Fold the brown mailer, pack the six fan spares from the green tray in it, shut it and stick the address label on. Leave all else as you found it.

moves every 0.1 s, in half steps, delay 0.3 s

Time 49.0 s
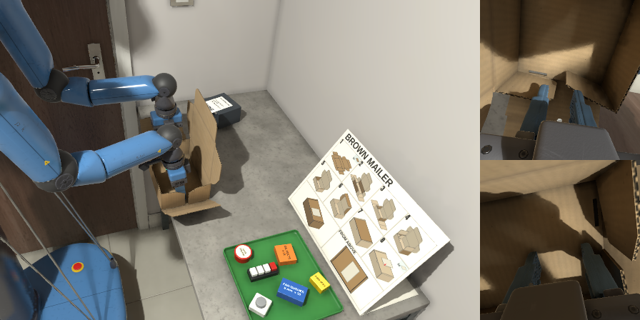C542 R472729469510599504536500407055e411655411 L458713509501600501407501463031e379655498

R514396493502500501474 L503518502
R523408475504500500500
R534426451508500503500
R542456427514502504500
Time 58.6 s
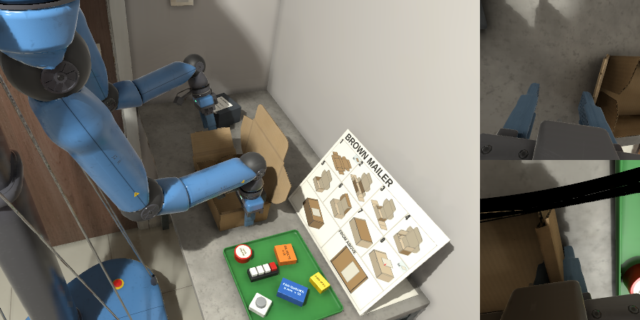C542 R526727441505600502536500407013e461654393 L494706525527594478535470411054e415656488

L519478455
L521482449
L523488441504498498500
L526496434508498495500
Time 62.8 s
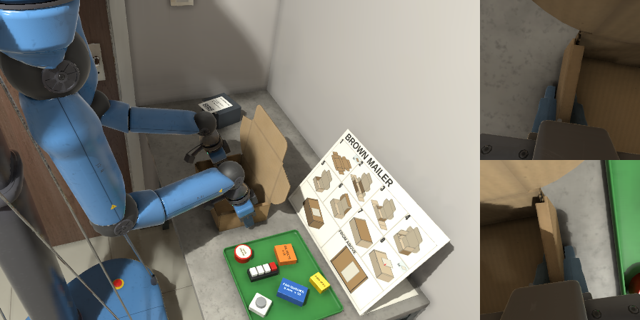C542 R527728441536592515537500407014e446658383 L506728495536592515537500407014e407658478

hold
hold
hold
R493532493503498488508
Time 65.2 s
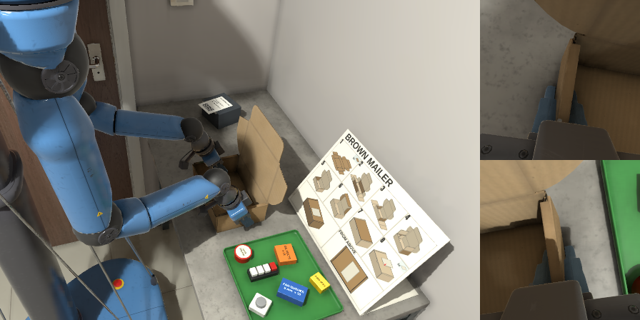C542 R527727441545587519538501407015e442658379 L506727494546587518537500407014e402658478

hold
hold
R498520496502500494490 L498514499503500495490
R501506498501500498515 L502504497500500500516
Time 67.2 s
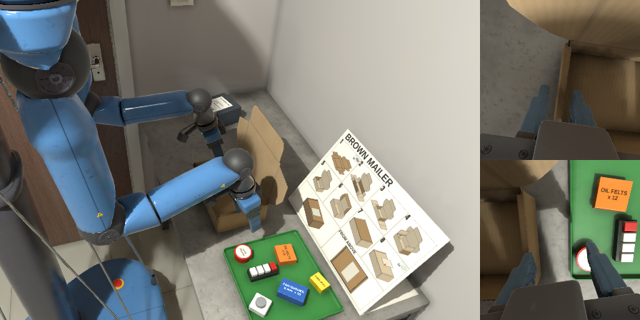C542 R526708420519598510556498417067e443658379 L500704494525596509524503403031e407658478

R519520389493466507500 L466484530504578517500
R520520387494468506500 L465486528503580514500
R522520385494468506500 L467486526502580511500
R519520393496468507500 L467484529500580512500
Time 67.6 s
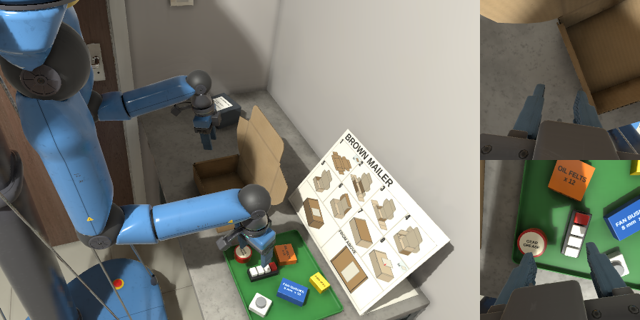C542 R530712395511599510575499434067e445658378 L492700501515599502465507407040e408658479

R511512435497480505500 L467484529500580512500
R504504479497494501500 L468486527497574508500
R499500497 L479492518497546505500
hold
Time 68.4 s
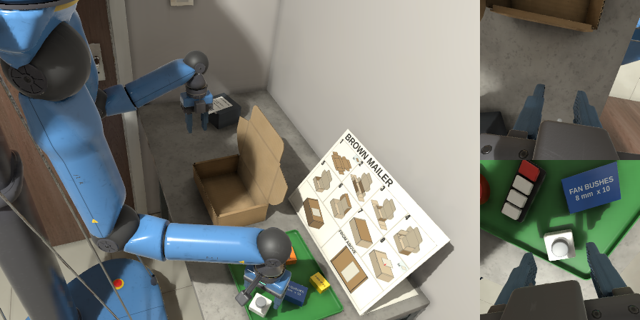C542 R534716374505599509587500451067e451657376 L482695509503600493407500463040e410658482

L497500501
R497500501 L496500500
L496500500
hold
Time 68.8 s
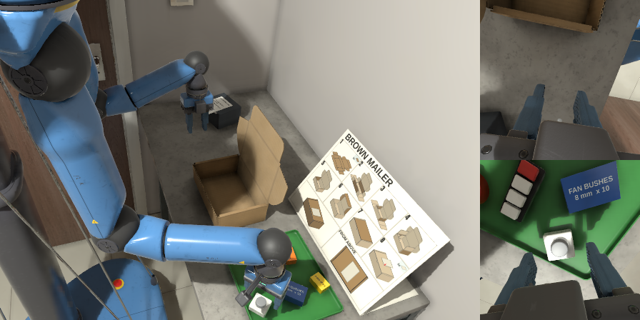C542 R534716374505599509587500451067e451657376 L482695509502600493407500463040e410658482

hold
R503542507500500500489
R505578510500500500460
R505560508500500500460
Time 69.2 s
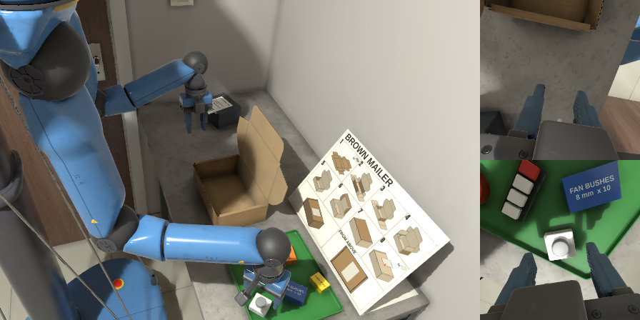C542 R534716374505599509587500451067e451657376 L481695509503600493407500462040e410658481

R502522504500500500460
R500504500500500500460
R498500499498500499460
R498500499500500500490
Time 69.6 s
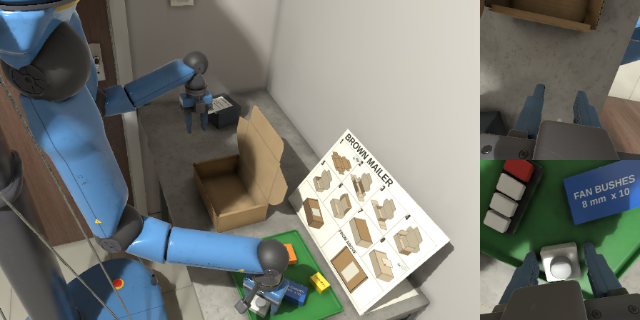C542 R535727376504599509587501451046e453657376 L482695509502600493407500462040e410658481

R500494500500500500490
R502462501500502500490
R498428506
R491416521500508500500
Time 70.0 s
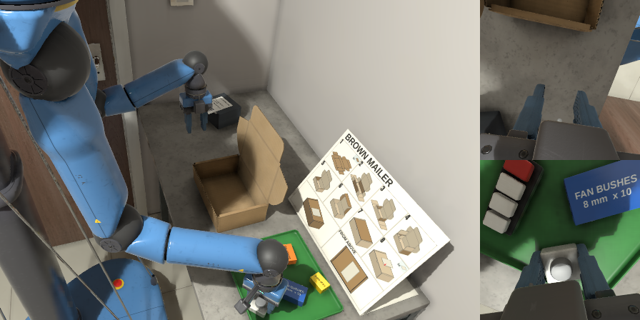C542 R534727376505599509587500451044e453657376 L481695509503600493407500462040e410658481

R486422534500516500500
R489454524
R495486508502504501500
hold
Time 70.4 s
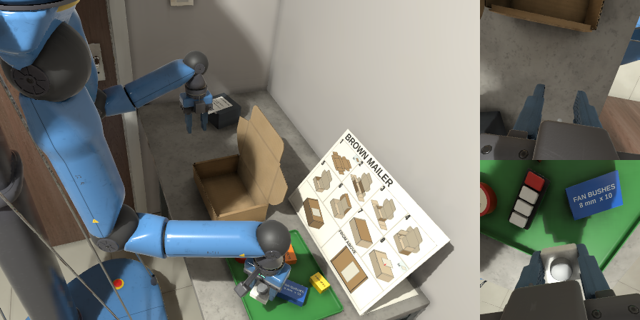C542 R533710380506599508584500445044e450657376 L482695509502600493407500462040e410658481

hold
R484494551500516500500
R465488606500534500500
R455486626497538501500
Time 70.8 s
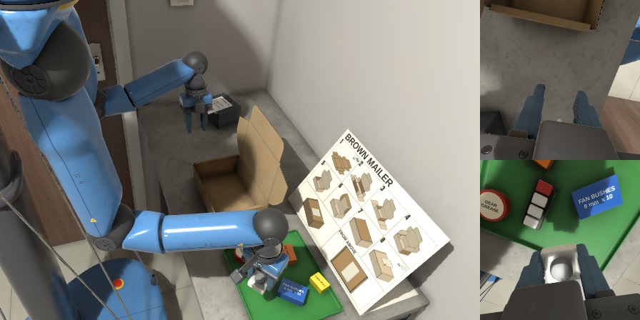C542 R532709381505599509583501444044e449657377 L482695509502600493407500462040e410658481

R456486624500538500500
R457490622502538501500
R457490622503536499500
R458492620503530499500
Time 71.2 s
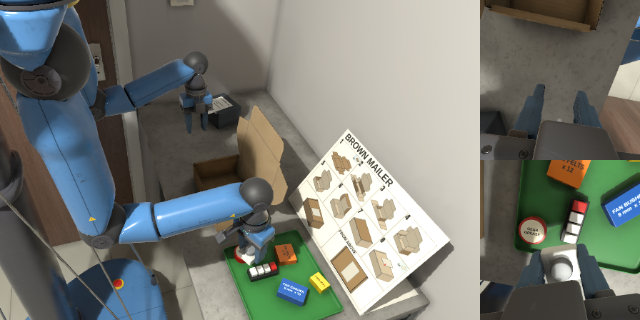C542 R524706406508600505564499424044e444658378 L481695509503600493407500462040e410658481

R458496620502522501500
R458498620502514501500
R457500622502510501500
R457500622502510501500
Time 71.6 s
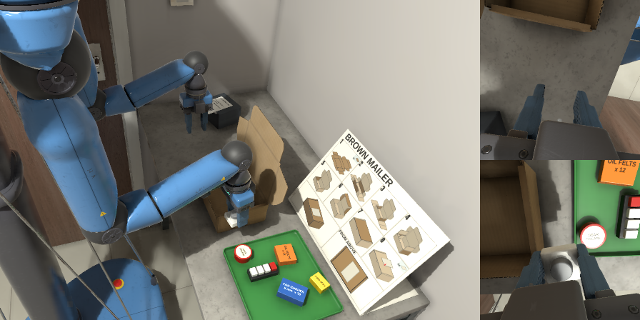C542 R515704432509599504545499411044e446658382 L482695509502600493407500462040e410658481

R461506615503508499500
R470536588503506499500
R480568556502504501500
R489590528
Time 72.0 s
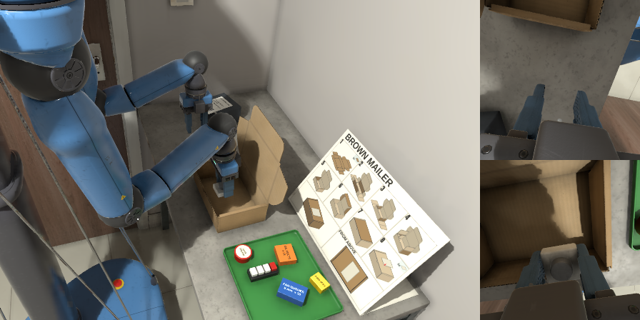C542 R506705458510599504539499408044e452656393 L482695509502600493407500462040e410658481

R497594508
R500566500
R500534500
R498512499
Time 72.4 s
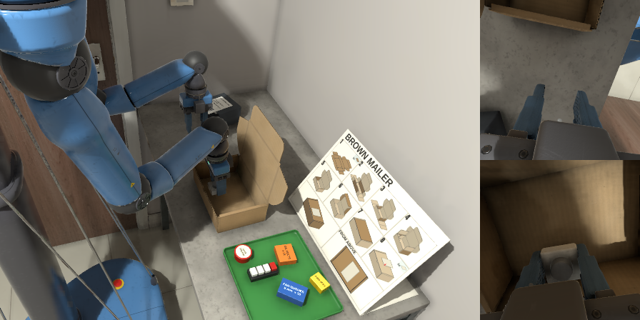C542 R503723466509600503537500407044e453654398 L482695509503600493407500462040e410658481

hold
hold
hold
R500502500500500500514
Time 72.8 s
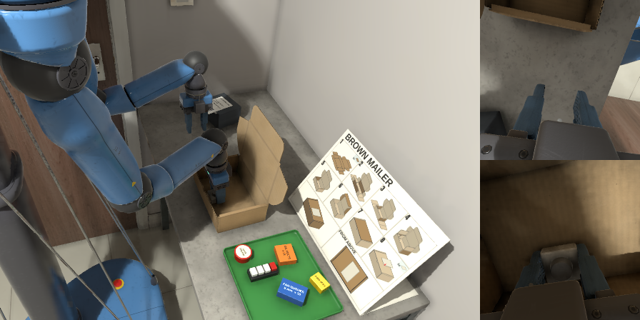C542 R503727466509599504537500407044e454654398 L482695509503600493407500462040e410658481

R500502500500500500509
hold
hold
hold
hold
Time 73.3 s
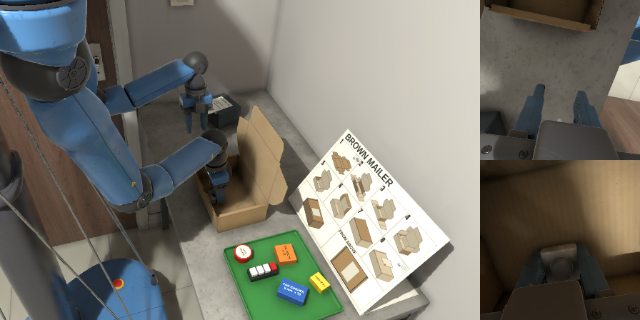C542 R503728466509599504537500407044e454654399 L482695509503600493407500462040e410658481

R500474500
R500430500
R504404493500500500524
R512400482
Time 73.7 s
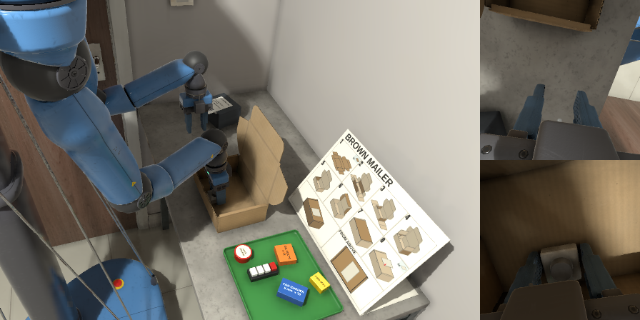C542 R503727466509599504537500407053e453654398 L482695509503600493407500462040e410658481

R529424459500502500500
R552464431499506502500
R565490411499506502500
R568498406498506499500
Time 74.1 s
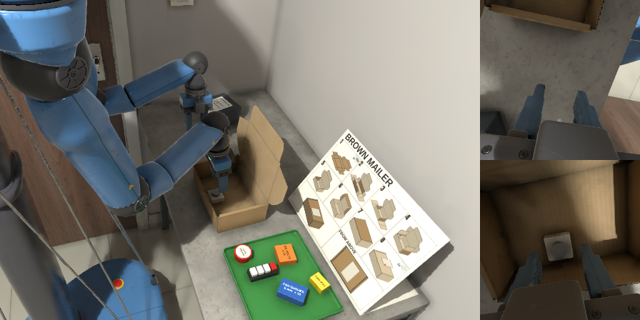C542 R505707463510599505537501407053e453655395 L481695509503600493407500462040e410658481

R568502406498506499500
R566504405498506499500
R563504405498506499500
R560508403500508500500
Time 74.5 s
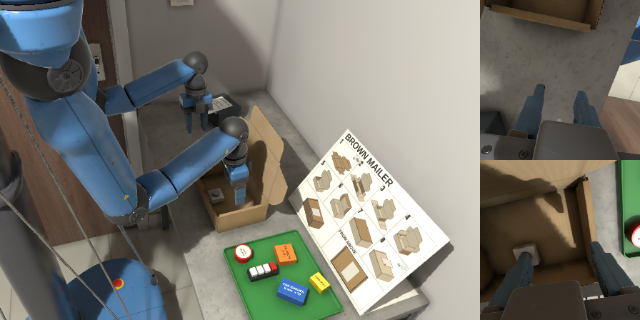C542 R519705444509599504533501406077e454656389 L482695509503600493407500462040e410658481

R564518408500510500500
R571528422498510499500
R581536440498510499500
R589544462498510499500
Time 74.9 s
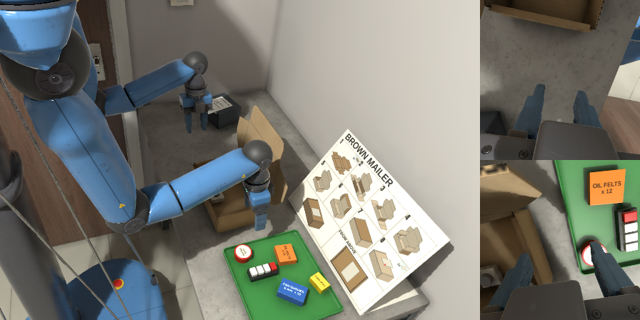C542 R533706423509600504528501404077e457656385 L481695509503600493407500462040e410658481

R571536482
R535516494
R508502498499502497500
hold
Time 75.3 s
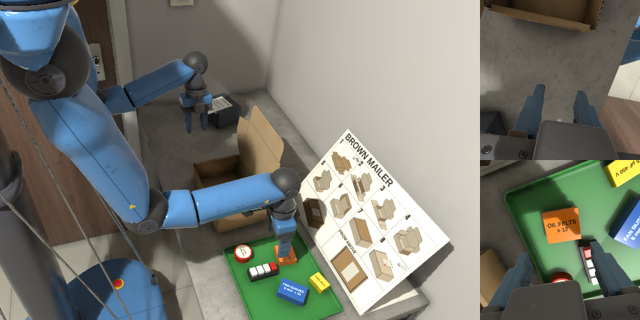C542 R550715412509600503521501402077e470652386 L482695509503600493407500462040e410658481

hold
hold
R504542505500498500500
R506578509500498500460
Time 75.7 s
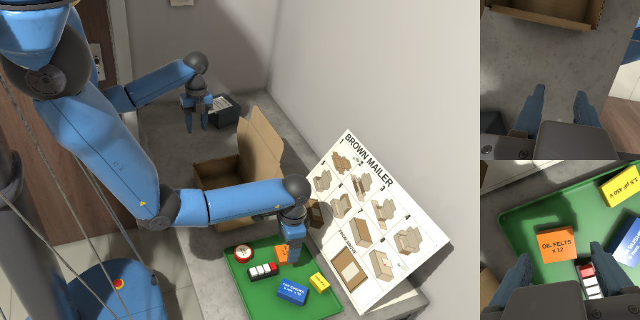C542 R553716411510599502520500402077e470652386 L481695509503600493407500462040e410658481

R504560505500500500460
R500522500500500500460
R498504499 L498498499
hold
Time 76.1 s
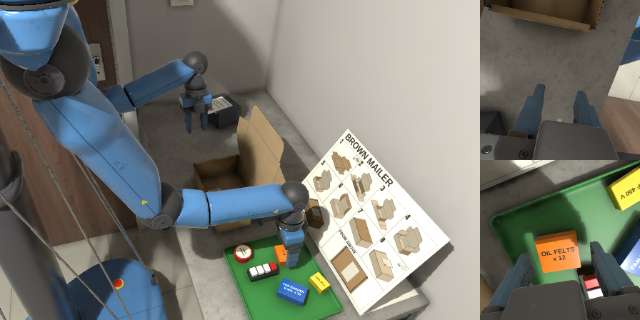C542 R553726412510599502521500402077e473651387 L482695509503600493407500462040e410658481

R500500500500500500460
R500494500500500500460
R499462502500500500490
R496428502500500500490
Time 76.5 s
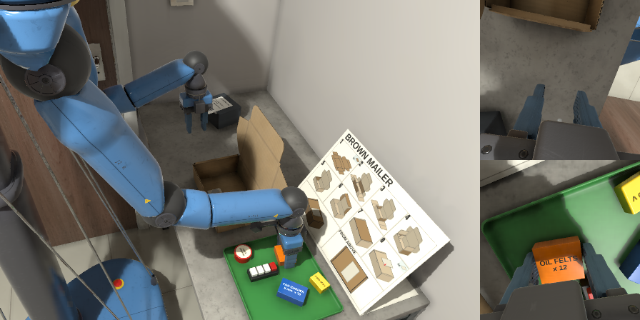C542 R553728412510599502521500402054e473651387 L481695509503600493407500462040e410658481

R480414509500498500490
R464422512500496500500
R473452509
R491484503
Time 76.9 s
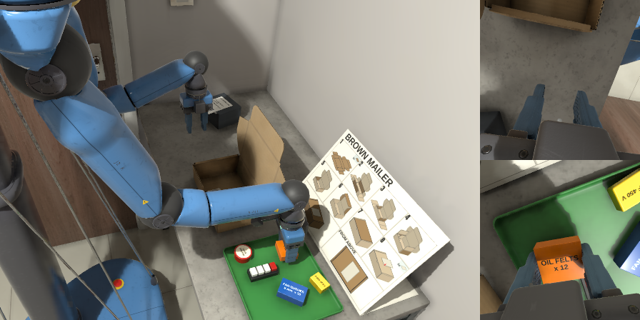C542 R553717413510599502521500402053e469652387 L482695509502600493407500462040e410658481

hold
hold
R500500500
hold
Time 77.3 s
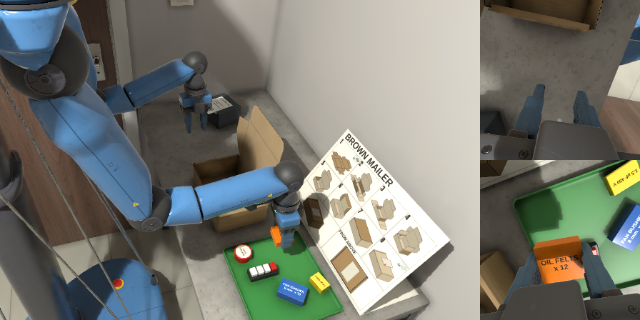C542 R548708414511599503522500403053e467653386 L481695509503600493407500462040e410658481

hold
hold
hold
hold
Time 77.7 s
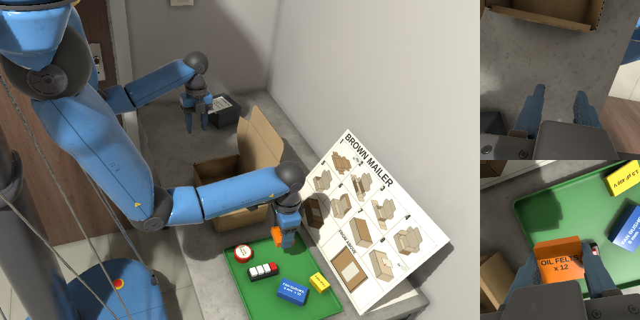C542 R548709414510599503522500403053e467653386 L482695509502600493407500462040e410658481

R500498500
hold
hold
hold
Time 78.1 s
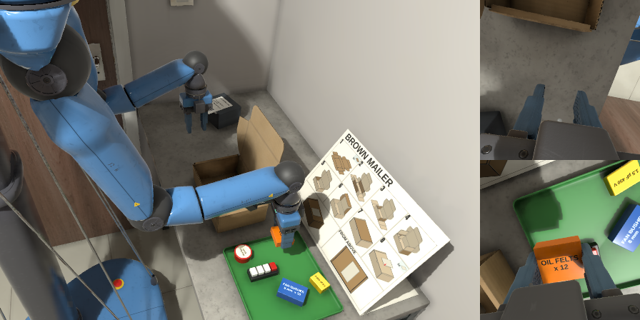C542 R548708414510599503522500403053e467653386 L482695509502600493407500462040e410658481

R451488514500490500500
R407478533500482500500
R409480563500482500500
R430486593499486502500
R451492609501492503500
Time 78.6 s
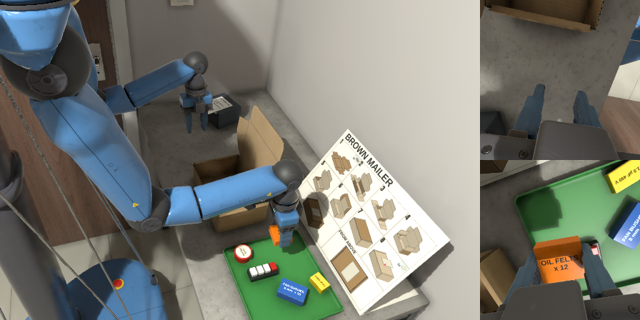C542 R541707417510599503527500404053e458656385 L482695509502600493407500462040e410658481

R464498615502494501500
R468500615
R468500615
R467500617
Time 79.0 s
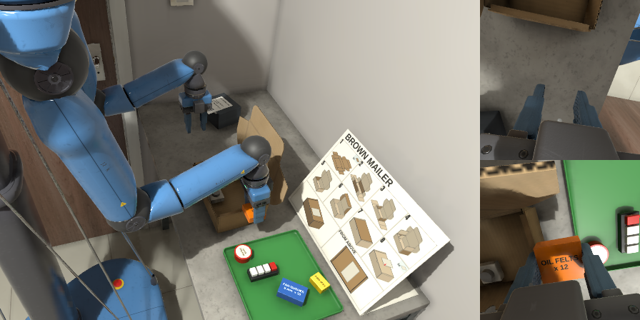C542 R527704437510599503535500406053e457655390 L481695509503600493407500462040e410658481

R466498616502498501500
R467500614
R470508609503498499500
R480538580
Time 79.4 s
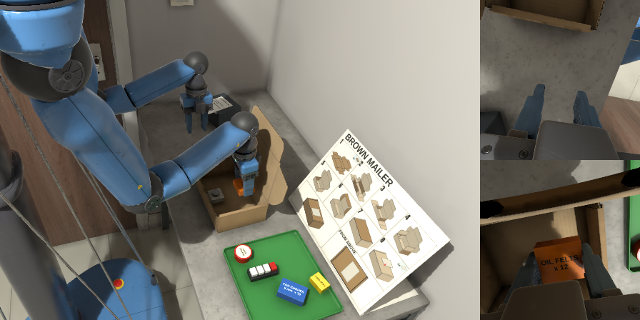C542 R520705462509600503537500407053e462651403 L482695509502600493407500462040e410658481

R489570547
R494588520
R498588503
R500562500
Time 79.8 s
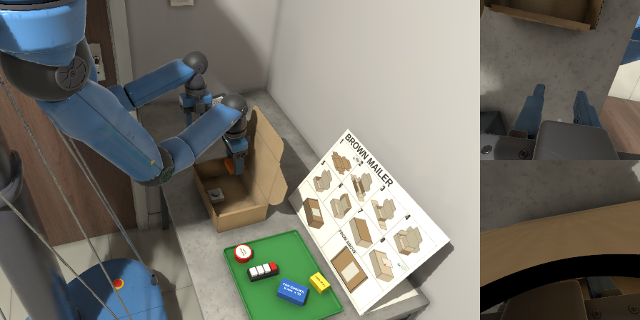C542 R515711482509600504538500407053e465646415 L482695509503600493407500462040e410658481

R500532500
R500512500
hold
hold
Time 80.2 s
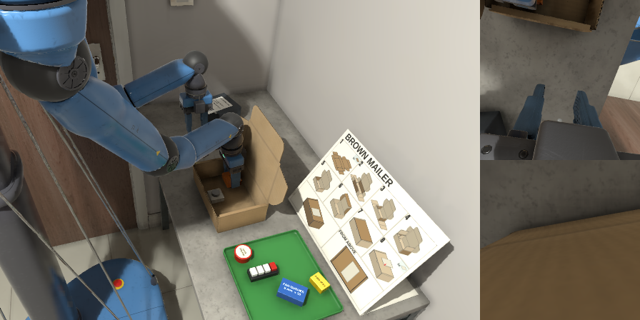C542 R514727484509599504538501407053e467643418 L482695509503600493407500462040e410658481

hold
R500500500500500500514
R500500500500500500510
hold
hold
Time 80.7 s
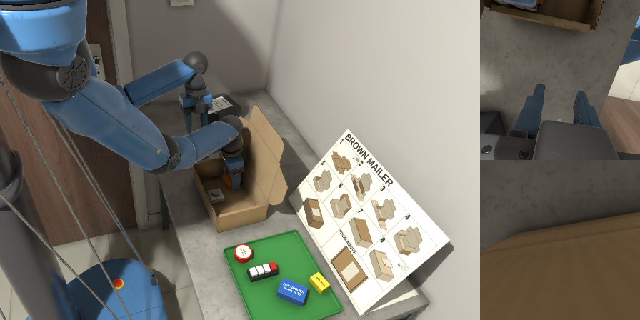C542 R514728484509599505538501407053e467643418 L482695509503600493407500462040e410658481

hold
hold
hold
hold
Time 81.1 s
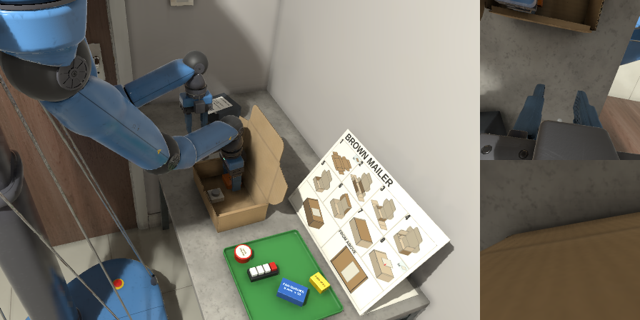C542 R514728484509599505538501407067e467643418 L482695509503600493407500462040e410658481

R500498500500500500506
hold
R497474498
R491428496
R489400484498496499500
R494400465497490501503
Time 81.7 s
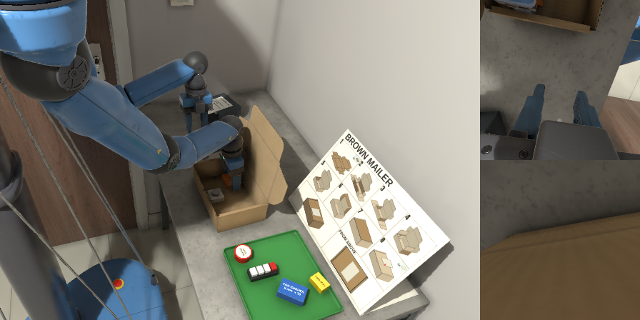C542 R514727484509599505538501407063e466644417 L482695509503600493407500462040e410658481

R505426437499480502500
R520466406499468502495
R532494385499460502500
R532502380499458502500
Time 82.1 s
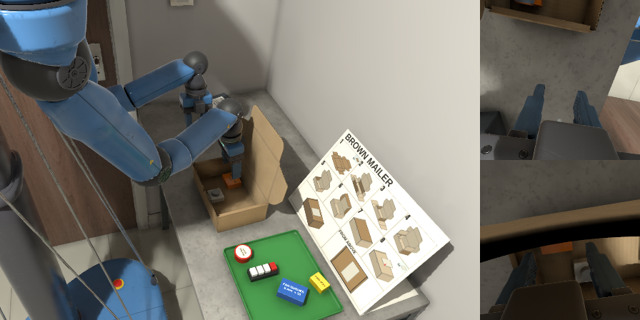C542 R513707478509599505543500410066e461650408 L481695509503600493407500462040e410658481

R532502380498458499505
R532502380498458499500
R524508385498448499500
R515518391498432499500
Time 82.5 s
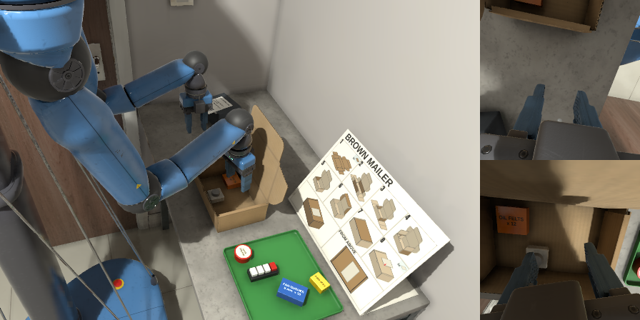C542 R519704454507599507568501427061e457655393 L482695509503600493407500462040e410658481

R506526402497418501500
R495532419497412501500
R489536431498410499500
R489538436500408500500
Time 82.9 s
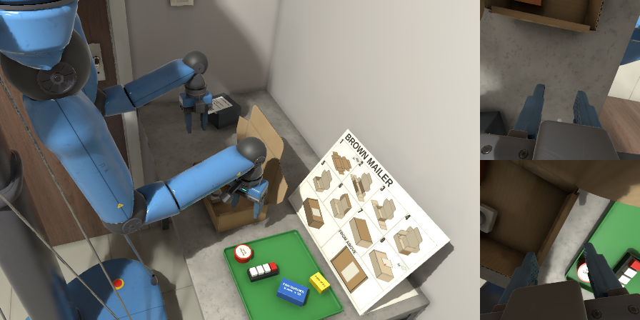C542 R524707429503599510593500464061e452657384 L481695509503600493407500462040e410658481

R491528451500430500500
R495512478500468500500
R498502496500492500500
hold
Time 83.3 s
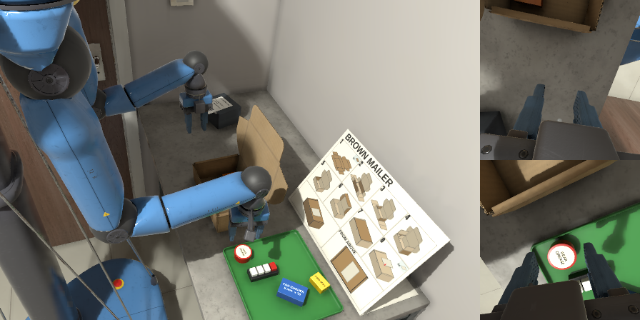C542 R522715414496599510595501531061e449657380 L482695509503600493407500462040e410658481

hold
R504542498500500500505
R508576495500500500460
R505558496500500500460
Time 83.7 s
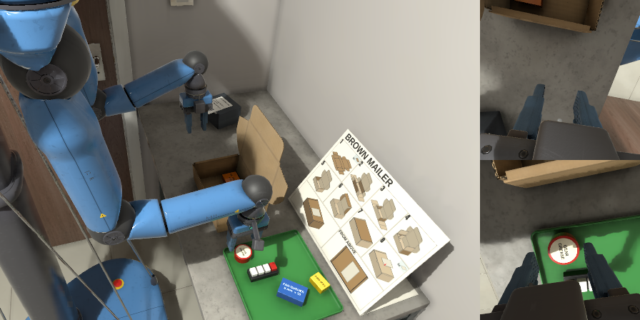C542 R521716412496599510592500538061e448657380 L482695509503600493407500462040e410658481

R503524499498500499460
R500506500498500499460
R497500501501500498460
R497498501501500498460
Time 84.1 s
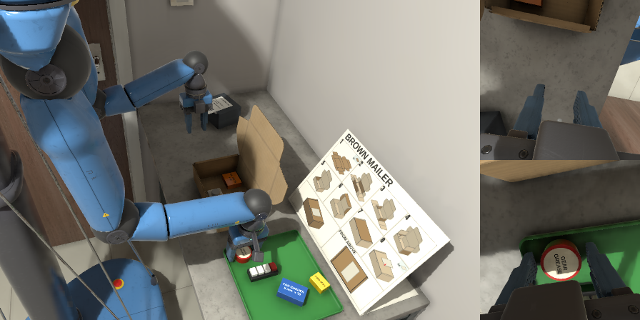C542 R522727412495599509592501538066e450657381 L482695509502600493407500462040e410658481

R500494500500500500490
R502462501500500500490
R500428504500500500490
R493416515
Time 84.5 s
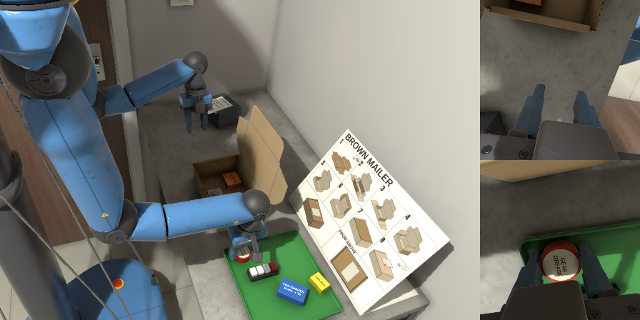C542 R522727412496599509592500538048e450657380 L481695509503600493407500462040e410658481

R488422526
R490452520
R496482507
hold
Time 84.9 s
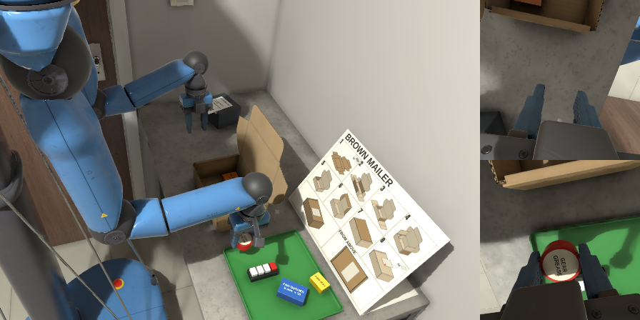C542 R521711415497600509592500538048e449657380 L482695509502600493407500462040e410658481

hold
hold
R500500500
hold
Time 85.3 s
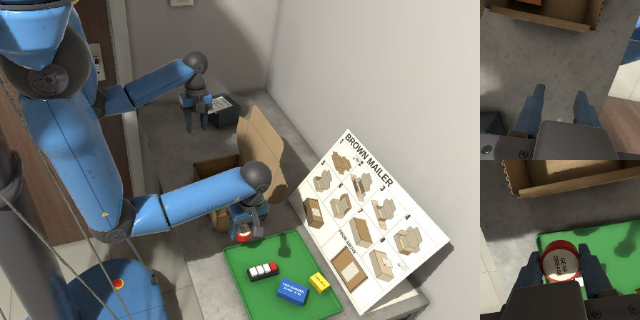C542 R520708416496599509592500538048e449657381 L482695509502600493407500462040e410658481

hold
R487484549
R474472595502502501500
R465478610
R460490610
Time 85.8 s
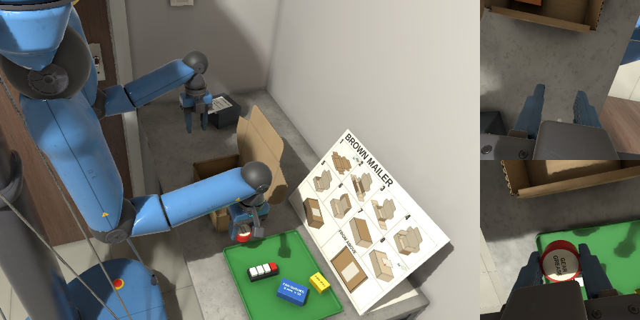C542 R520708417496599509592500538048e449657381 L482695509503600493407500462040e410658481

R458496609
R458500609
R458500609
R457500608
